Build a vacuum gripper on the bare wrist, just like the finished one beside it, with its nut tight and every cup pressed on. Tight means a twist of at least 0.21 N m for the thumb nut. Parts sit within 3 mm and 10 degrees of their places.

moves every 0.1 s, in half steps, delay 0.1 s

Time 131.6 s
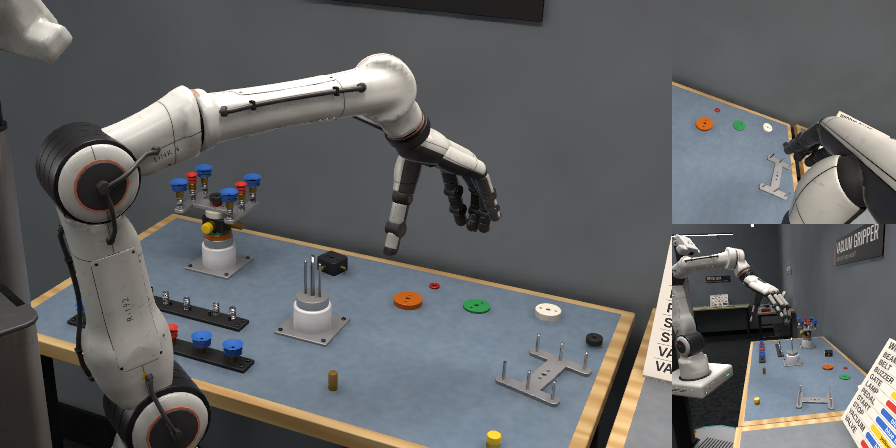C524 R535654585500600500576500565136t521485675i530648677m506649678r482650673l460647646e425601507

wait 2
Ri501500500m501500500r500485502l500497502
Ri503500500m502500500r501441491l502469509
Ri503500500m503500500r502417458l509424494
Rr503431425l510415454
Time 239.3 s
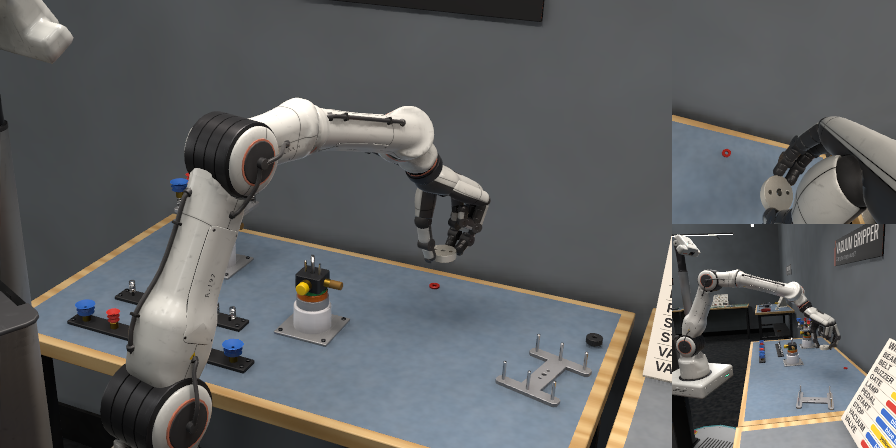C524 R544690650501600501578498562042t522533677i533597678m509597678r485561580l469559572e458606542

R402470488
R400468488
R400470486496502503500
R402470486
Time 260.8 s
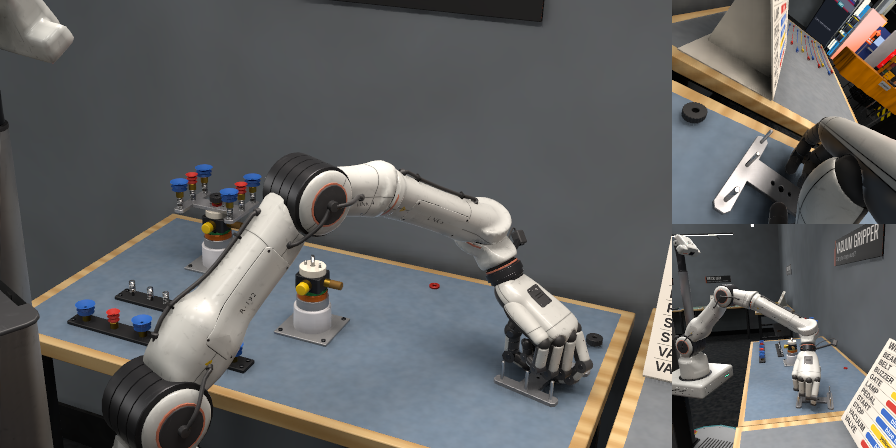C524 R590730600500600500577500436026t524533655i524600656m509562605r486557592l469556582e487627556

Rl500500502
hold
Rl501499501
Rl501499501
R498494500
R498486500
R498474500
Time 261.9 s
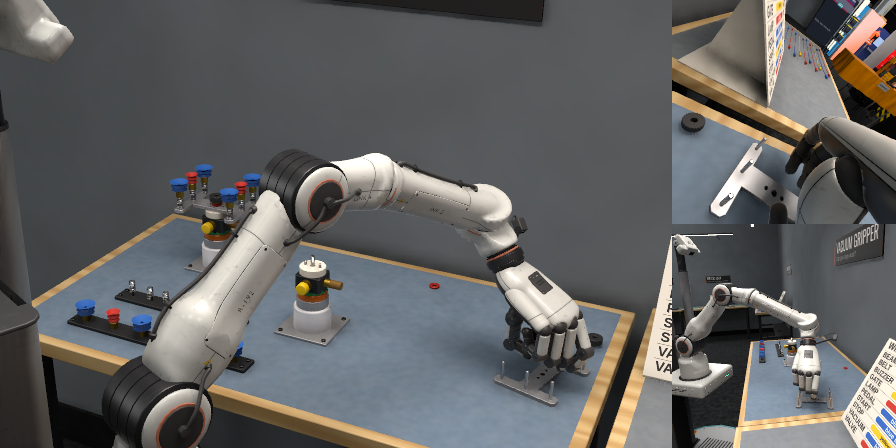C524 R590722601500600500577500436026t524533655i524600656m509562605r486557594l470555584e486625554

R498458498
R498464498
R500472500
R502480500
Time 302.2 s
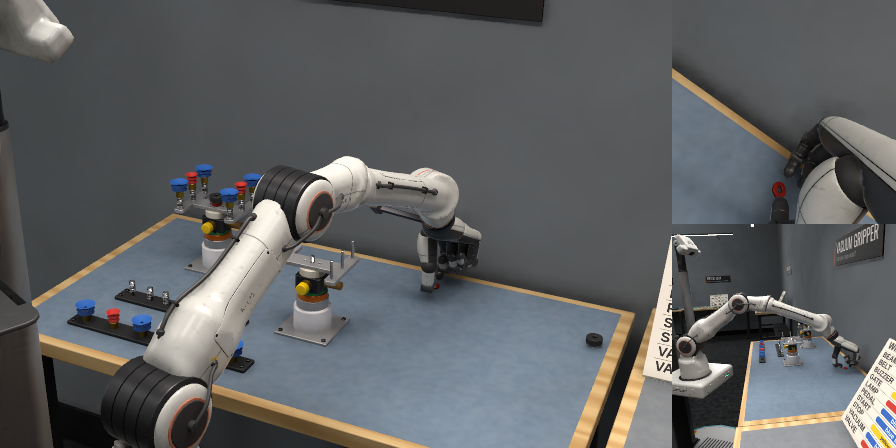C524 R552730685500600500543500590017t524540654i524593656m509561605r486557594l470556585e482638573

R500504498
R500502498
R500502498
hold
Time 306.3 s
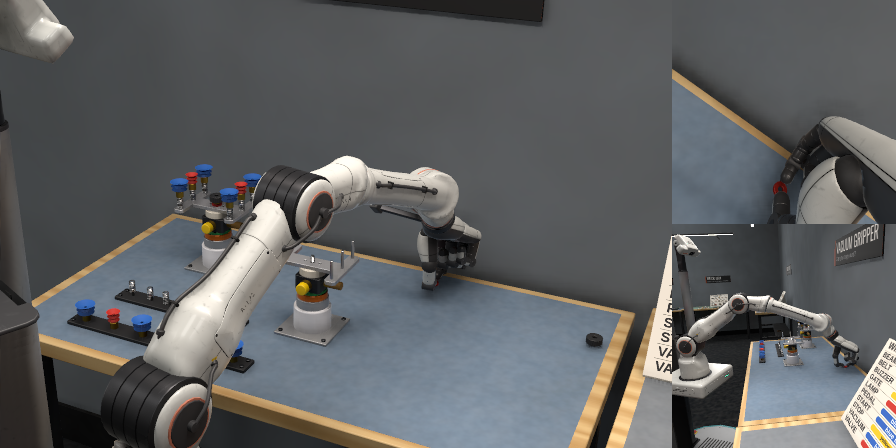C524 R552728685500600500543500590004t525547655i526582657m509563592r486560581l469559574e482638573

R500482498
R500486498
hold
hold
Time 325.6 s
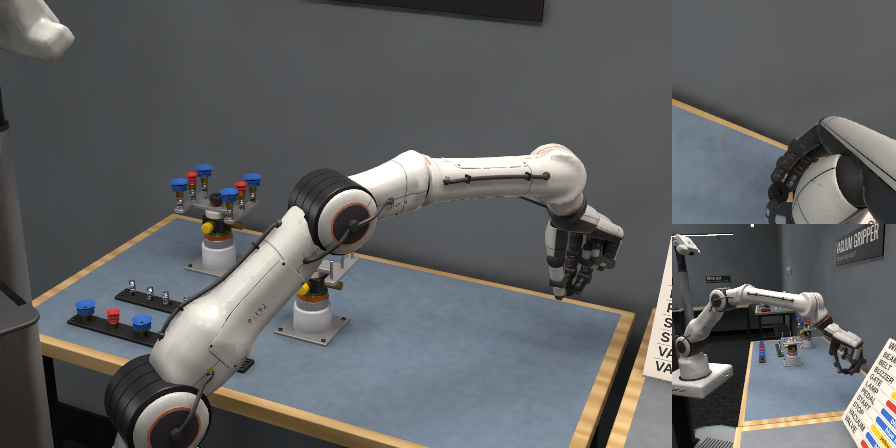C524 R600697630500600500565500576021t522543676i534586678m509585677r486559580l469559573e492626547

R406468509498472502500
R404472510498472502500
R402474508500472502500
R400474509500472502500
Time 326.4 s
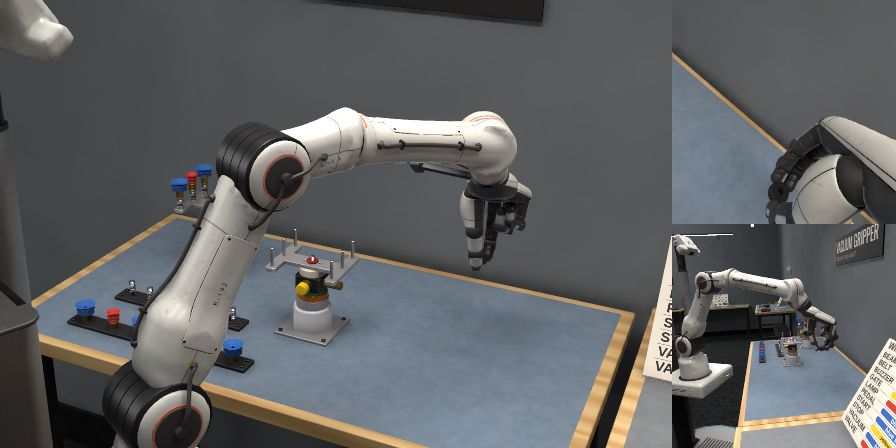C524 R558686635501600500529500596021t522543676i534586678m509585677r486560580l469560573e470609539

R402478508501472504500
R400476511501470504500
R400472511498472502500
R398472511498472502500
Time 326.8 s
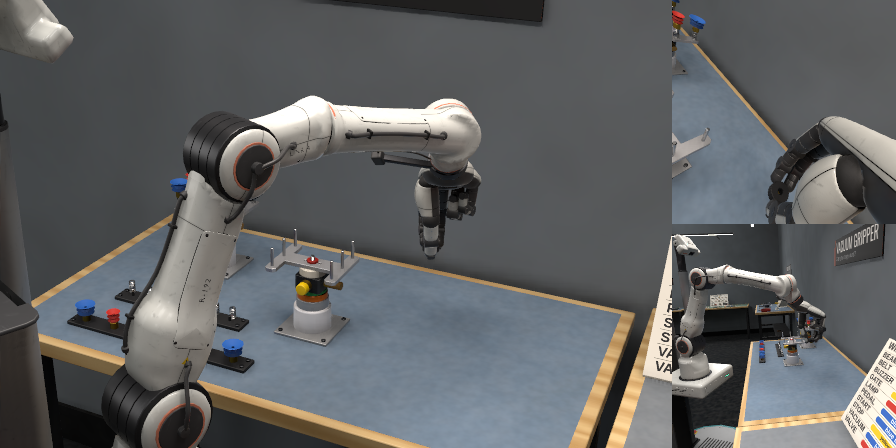C524 R537681637501600500508500600021t522543676i534585678m509585677r486560580l469560573e461605535

R398474511499472504500
R398474511499470504500
R398474509500470502500
R404482508500474502500
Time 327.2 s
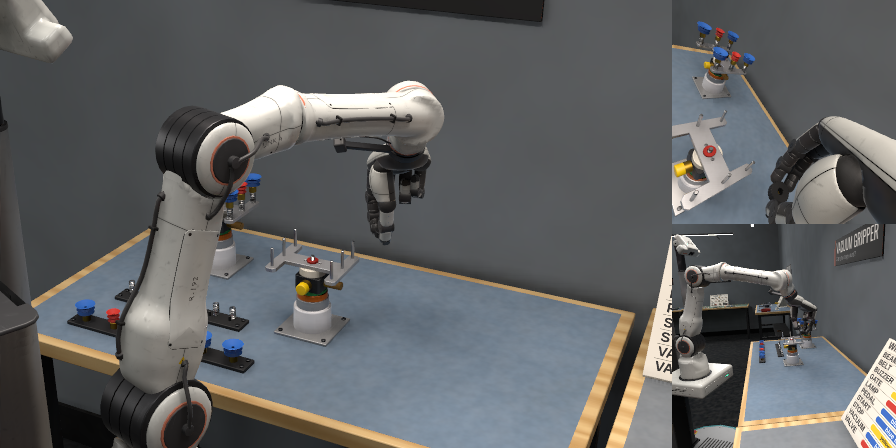C524 R515676640501600500486500599021t522543676i534585678m509585677r486560580l469560573e453603531

R422494507499480504500
R436508506499484504500
R448516504500488502500
R454520505500490502500
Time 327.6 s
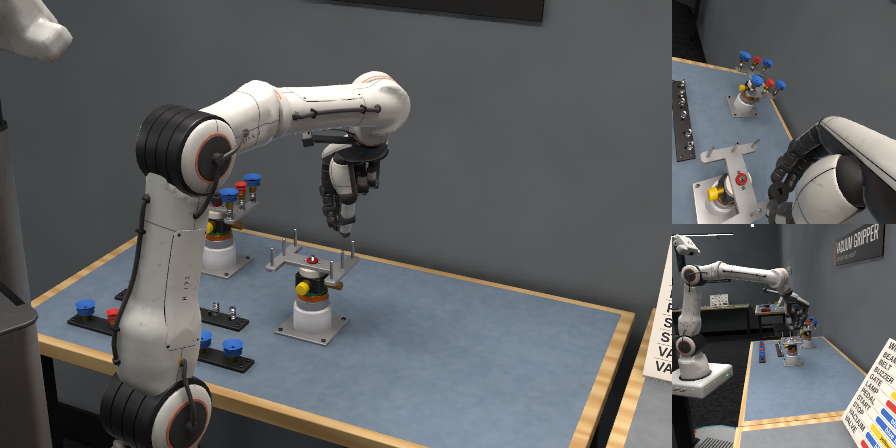C524 R498676642501600500472501596021t522543676i534585678m509585677r486560580l469560573e449602529

R459520508500492502500
R467522506500494502500
R472522503500494502500
R484522501
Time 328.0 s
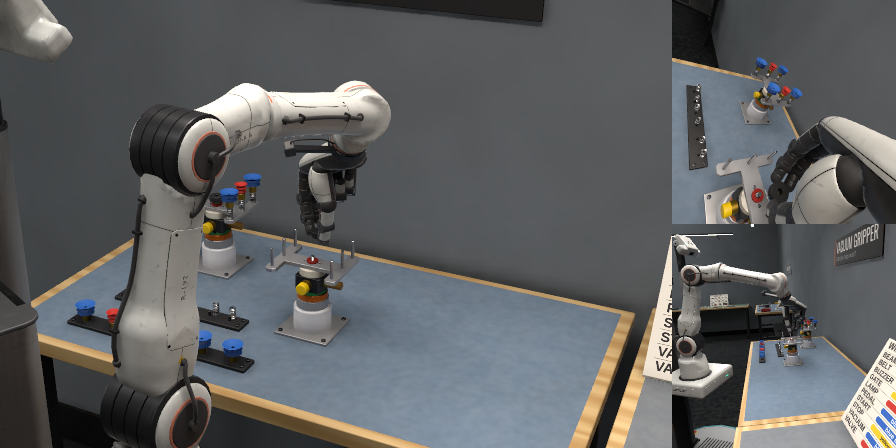C524 R490681643500600499467501594021t522543676i534585678m509585677r486560580l469560573e448602530

R494522499
R500520498
R501516496
R502508498
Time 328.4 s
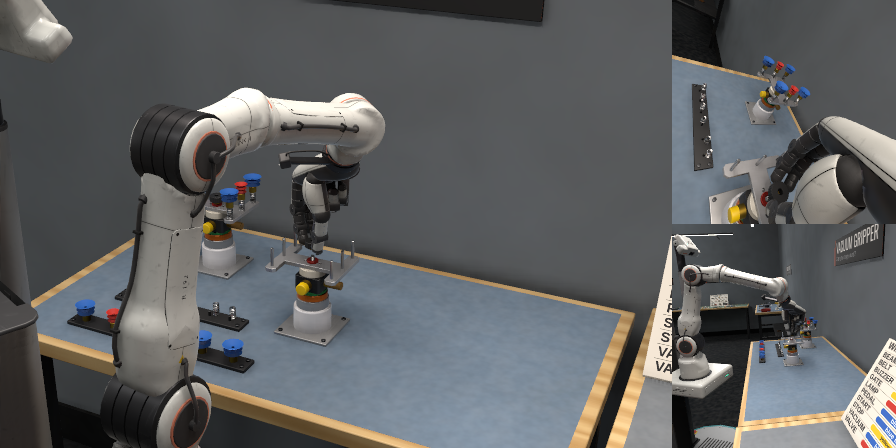C524 R489686644500600499466500594021t522543676i534585678m509585677r486560580l469560573e449602530

hold
hold
R499498496
hold
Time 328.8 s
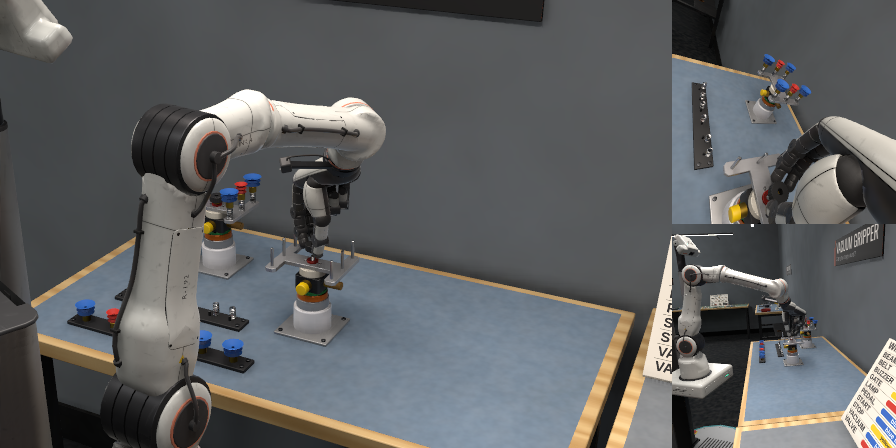C524 R489686644500600500466500594021t522543676i534585678m509585677r486560580l469560573e449602530

hold
R499500496
hold
R499500494
R499500494
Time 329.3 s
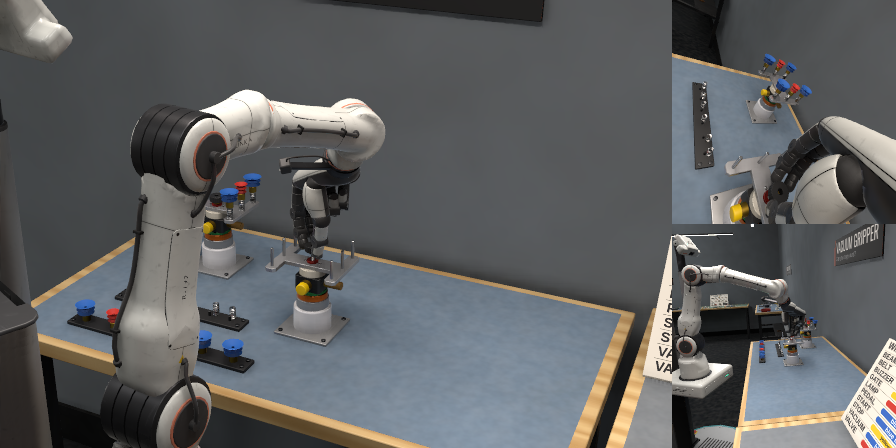C524 R489687643500600500466500594021t522543676i534585678m509585677r486560580l469560573e449602530

R499502494
hold
R501500496
hold
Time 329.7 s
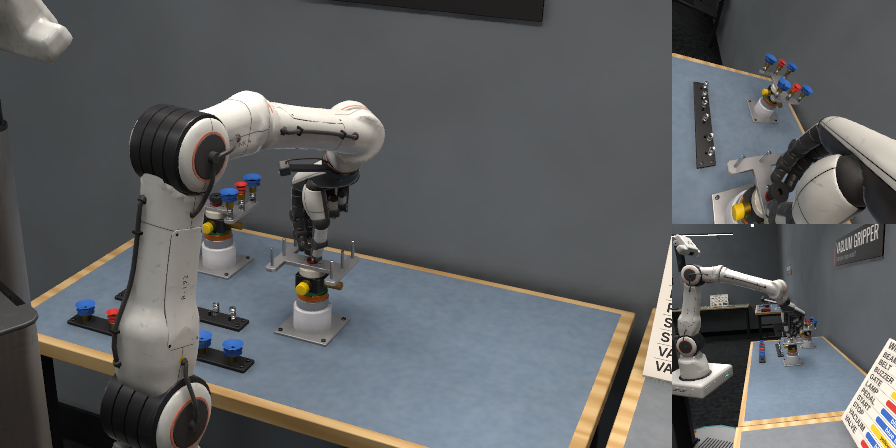C524 R488687643500600500466500594021t522543676i534585678m509585677r486560580l469560573e448602530

hold
R500498498
Rt499511497r499501499
hold
hold
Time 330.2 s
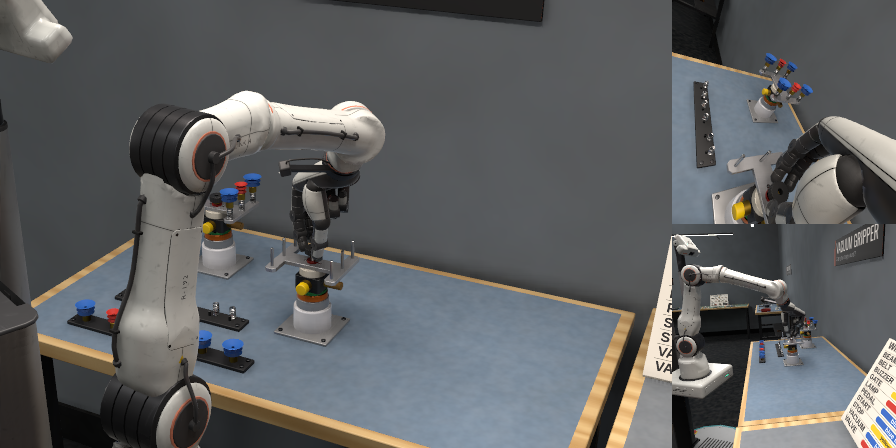C524 R489688643500600500466500594021t521543676i534585678m509585677r486561580l469560572e448602530

hold
R502498498
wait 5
Rt501511498i499495499
hold
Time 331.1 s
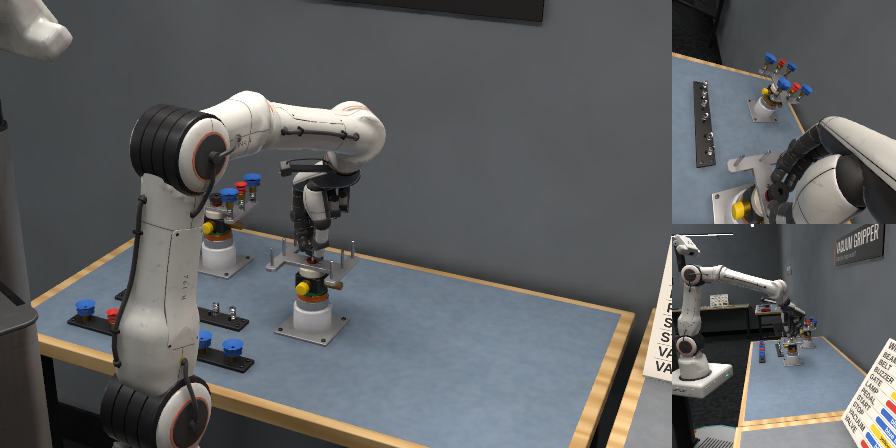C524 R489688643500600500466500594021t521543676i534585678m509585678r485561579l469560572e449602530

hold
hold
R500498500
R500498502
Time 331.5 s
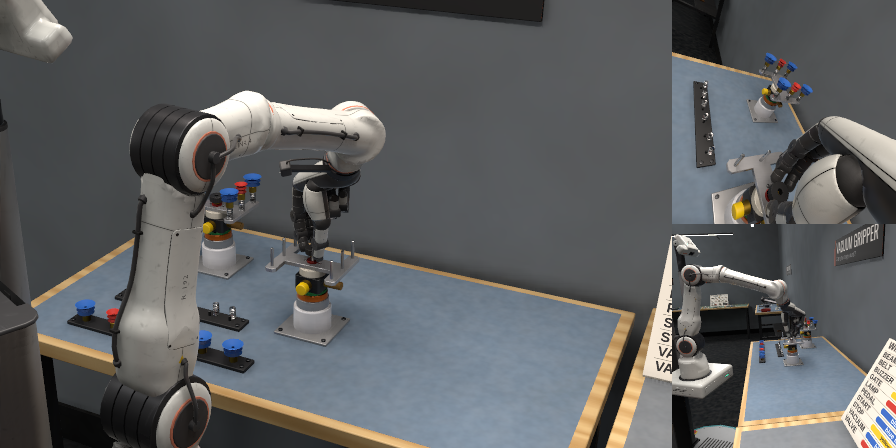C524 R489688643500600500466500594021t521543677i534586678m509585678r485561579l469560572e449602530

hold
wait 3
R500500498
R500502498
R500502500
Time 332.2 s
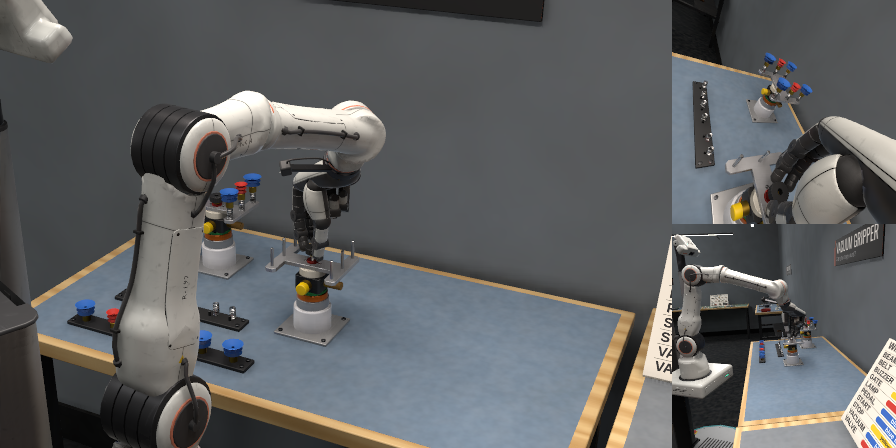C524 R489688643500600500466500594021t521543677i534586678m509585678r485561579l469560572e449602530

R500502500
R500502498
R500504498
hold
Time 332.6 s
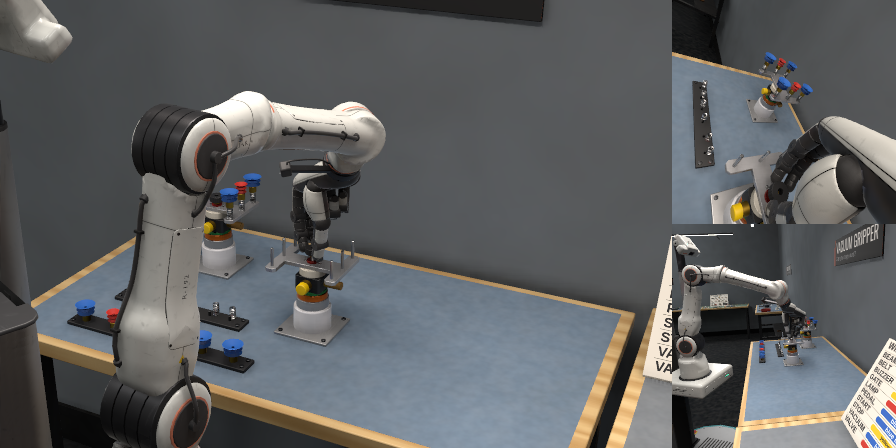C524 R489688643500600500466500594021t521543677i534585678m509585678r485561579l469560572e449602530

hold
R502500498
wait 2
Rt501514496i499493498m499494498
Rt501515496
R502500498500506500500
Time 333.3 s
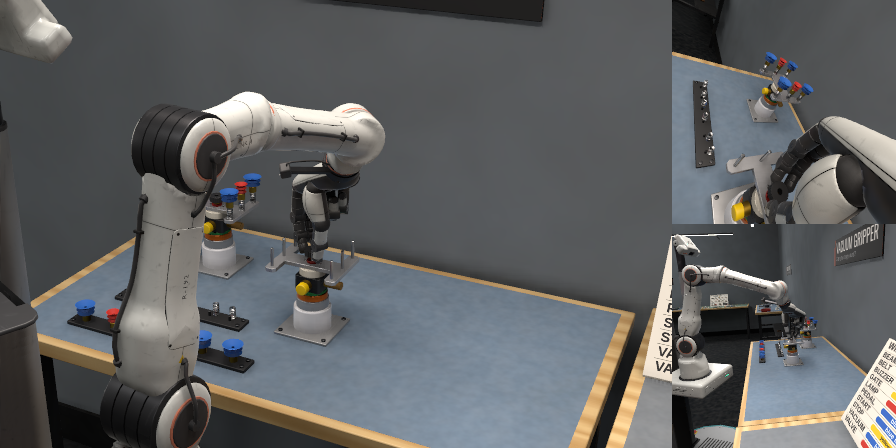C524 R489689643500600500466500594020t522544677i534585678m508585677r485561579l469560572e449602530

R502502498500516500500m500494498
R500502498500528500500
R500500498502536498500
R500500498502538498500
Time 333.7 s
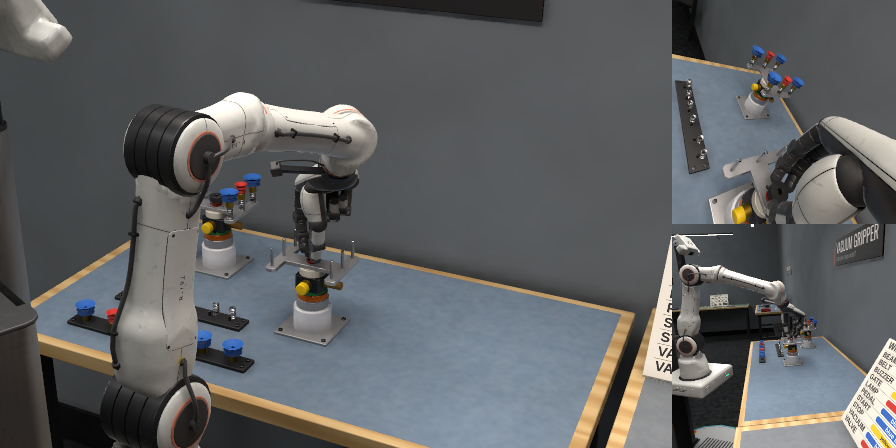C524 R489689643499600500484500599020t522543677i534585678m508585677r485561579l469560572e446601526

R500500498500538500500
R500500498500538500500
R500500498500538498500
R500500498500538498500
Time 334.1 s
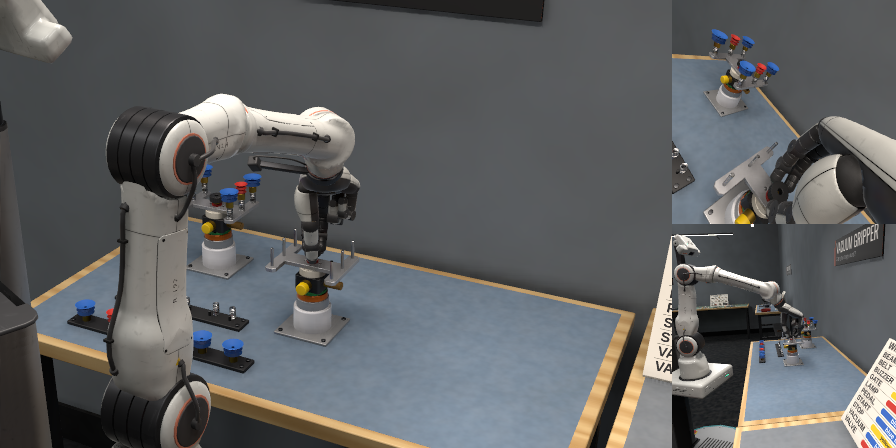C524 R489689643499600500513500599020t522543677i534585678m508585678r485561579l469560572e442600521

R500500498500538498500
R500500498502538498500
R500502500500538498500
R500500500500536498500
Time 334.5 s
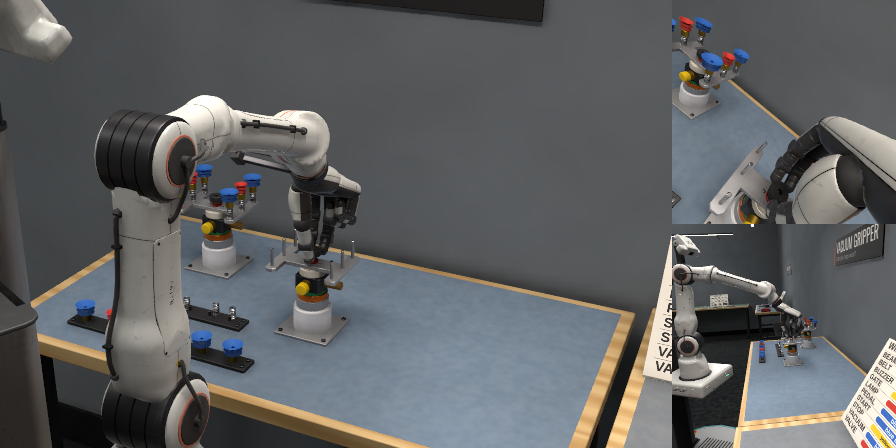C524 R489689643499600500538500593020t522544677i534585678m508585678r485561579l469560572e440600519

R500500498500536498500
R500502498500538500500
R502502498500538500500
R502502498498538498500
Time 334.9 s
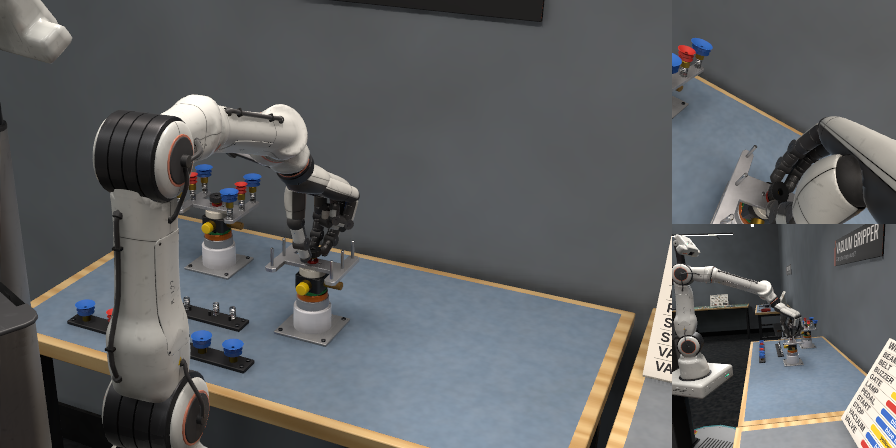C524 R489689643499600501565500576020t521543677i534585678m508585678r485561579l469560572e440600519

R500502500498538498500
R500500500498538498500
R500502500498538500500
R500502500498538500500
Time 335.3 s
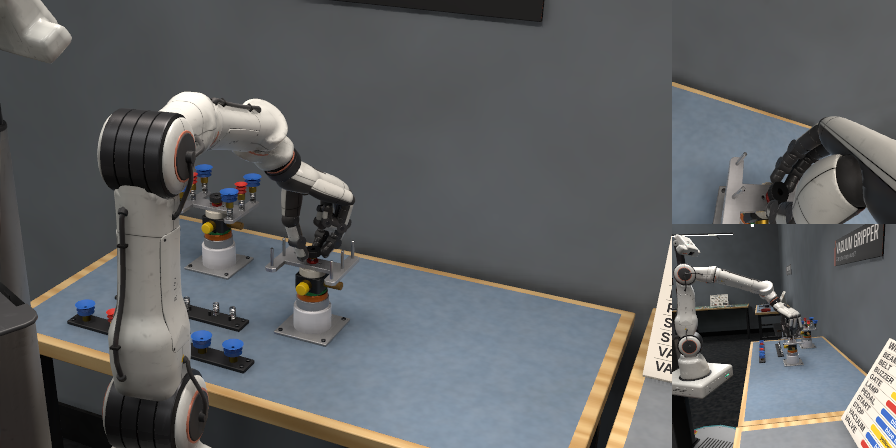C524 R489689643499600501584500554020t521543677i534585678m508585678r485561579l469560572e440600523

R500500500498538500500
R500500500498538498500
R500502500498538498500
R500500500498538500500
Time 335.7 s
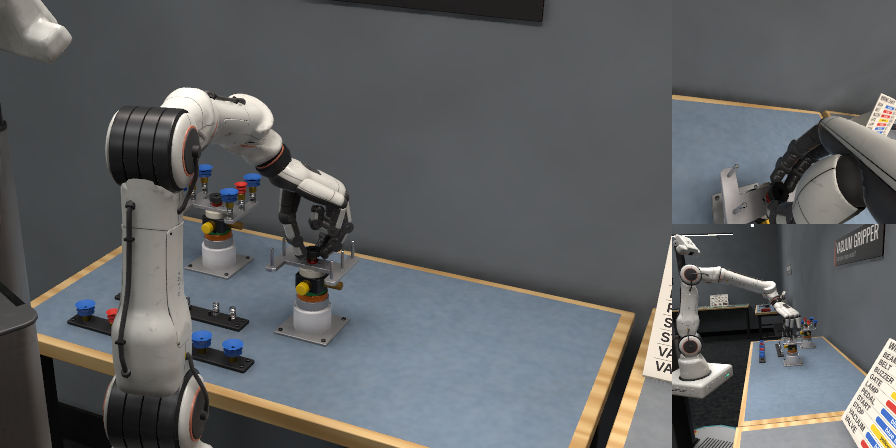C524 R489689643500600501596500528020t520543677i534584678m508585678r485561579l469560572e441601529

R500500500498536500500
R500502500498530500500
R500500502498522500500
R500500500498512500500t504515496
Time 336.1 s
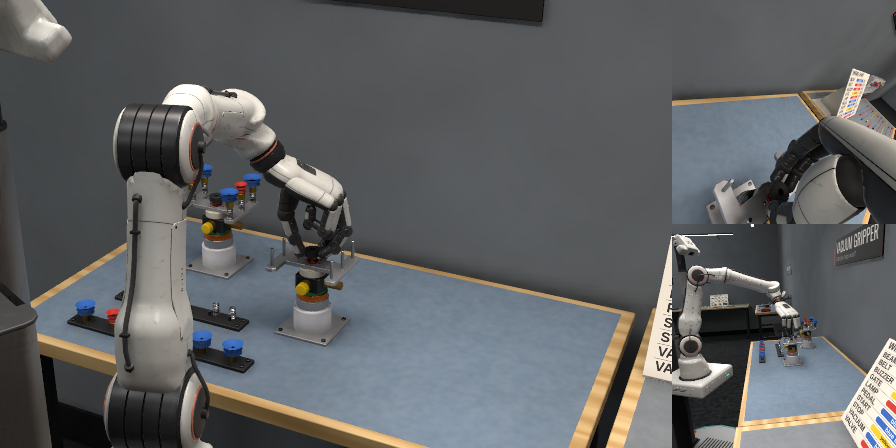C524 R489689643500600500600500505020t520543677i534584678m508585678r485561579l469560572e441602536

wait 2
Rt503512497i499495498m500495498
Rt501504499i500498499m500498499
Rt500499500i500501500m500501500
Rt500499500i500501500m500501500
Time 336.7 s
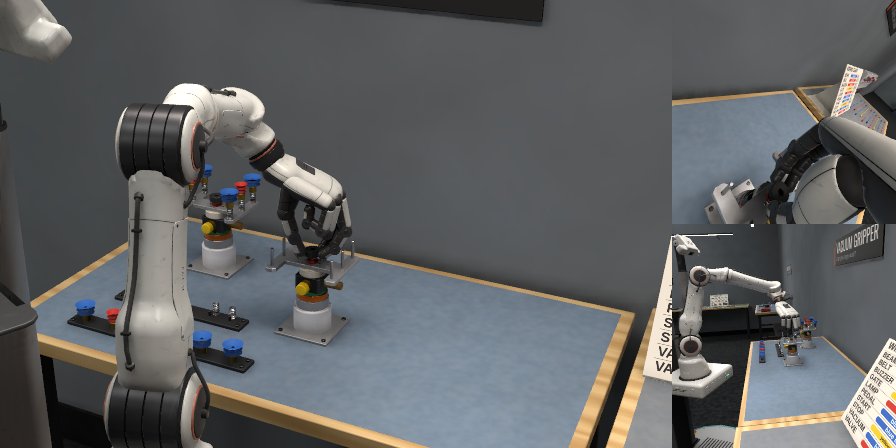C524 R489689643500600500600500504022t520542677i534585678m508586678r485561579l469560572e441603537

Rt500498500i500502500m500502500
Rt500498500i500503500m500502500
R502500498t501495500i500507500m500507500r500499502l500499502
Rt501497500i500507500m500508500l499500504
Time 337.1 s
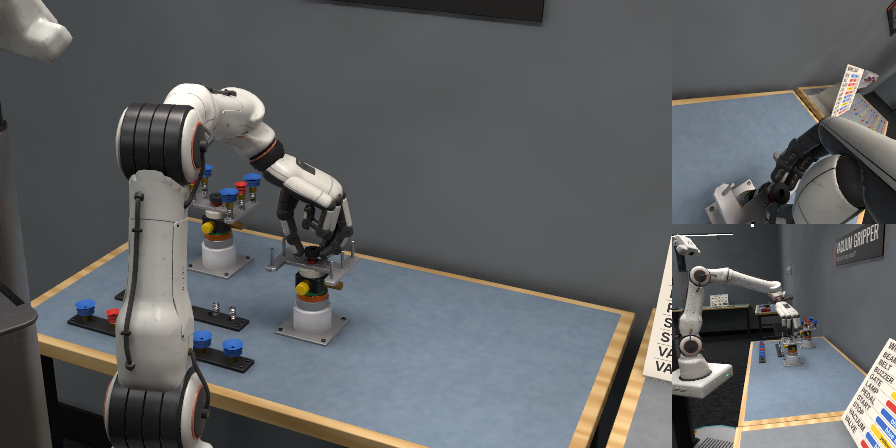C524 R489689643500600500600500504027t520540677i534588678m508588678r485561579l469560572e441603537

Rt501499500m500505500r500497508l500498505
Rt501501500r500498506l502497508
Rl502496505
Rm501500500r500500503l501499503
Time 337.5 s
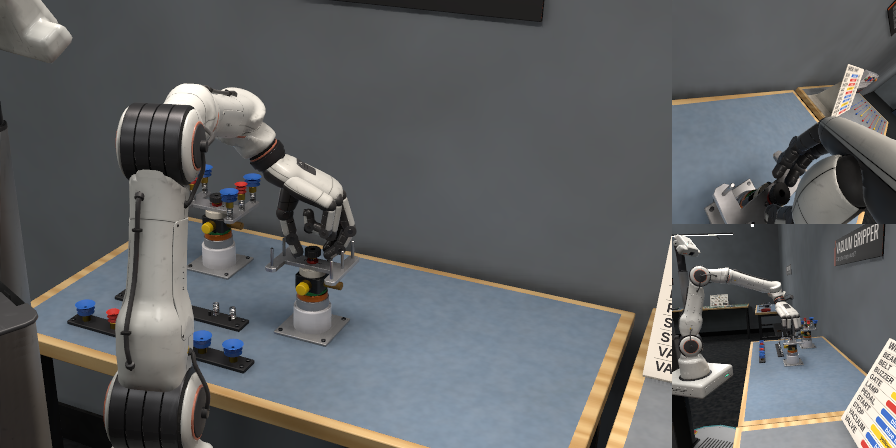C524 R489689643500600500600500504035t521538677i534594678m508595678r486558587l469556581e441603537

R500498498502498500500t500501500r500500503l500500503
R500498498502482500500
R499498496500464500500r500500503l501500502
R501496496500444500500r500500503l501499501
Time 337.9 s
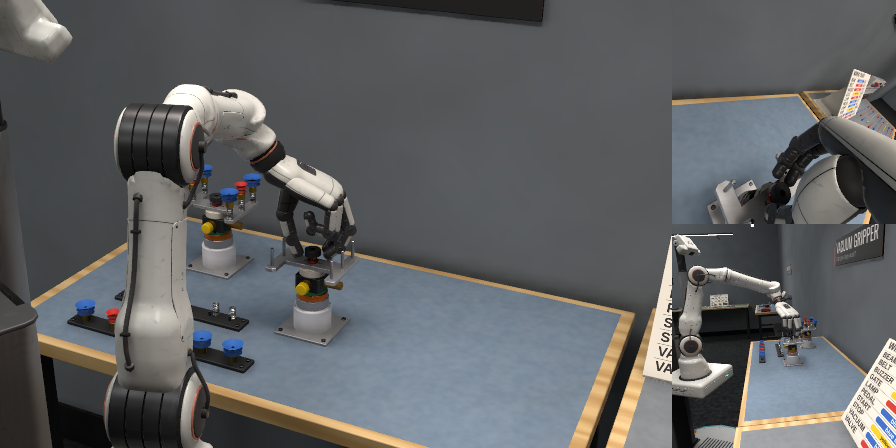C524 R489689643500600500598500517034t521539677i534594678m509595678r486558591l469556584e441602533

R501496496500430502500r500500503
R501496496502428502500
R501498496502430502500
R501498496502438500500
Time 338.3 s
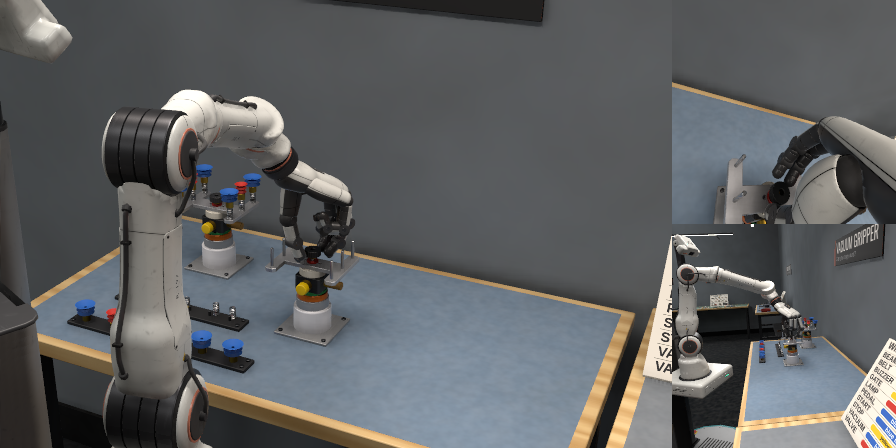C524 R488689643499600498576502565034t521539677i534594678m509595678r486557593l470555584e440600522

R504496497504448499500
R502494498504454501500
R501496496502454502500
R502496498502454502500
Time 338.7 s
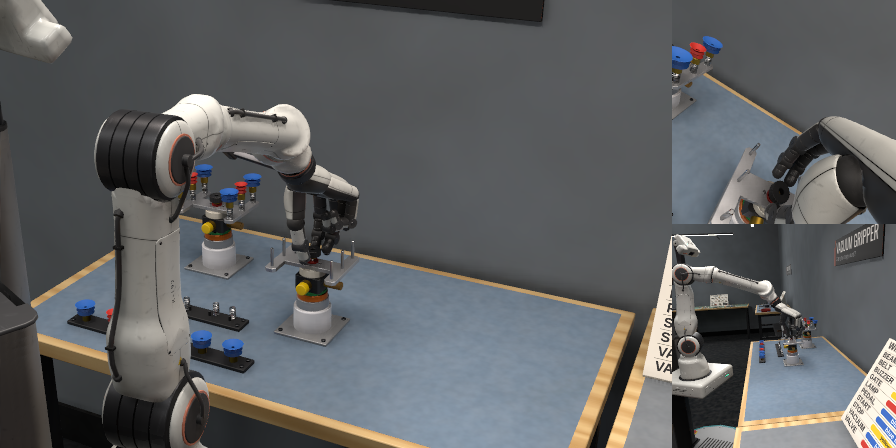C524 R488689643500600499547501588034t521539677i534594678m509595678r486557593l470555584e440600519

R502496498502456502500
R502496498502456502500
R502498498502454502500
R502498500502452502500
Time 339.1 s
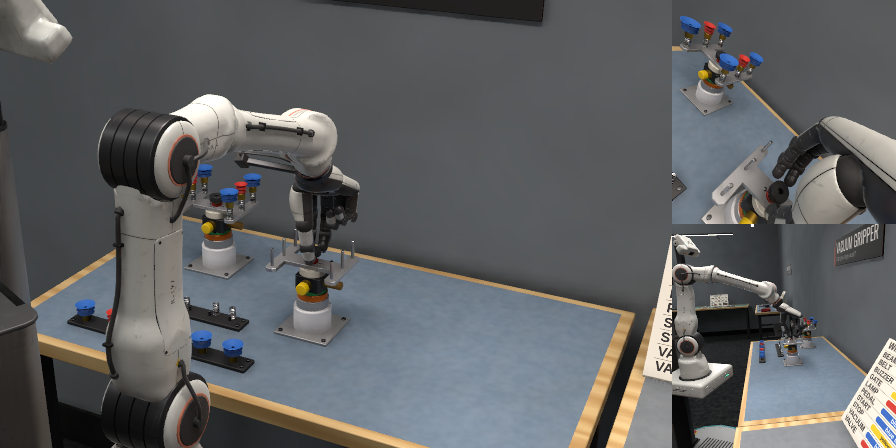C524 R488689643501600499514501599034t521539677i534594678m509595678r486557593l470555584e442600521

R502496500502452502500
R502498500500448502500
R502498498500442502500
R502500498500438502500
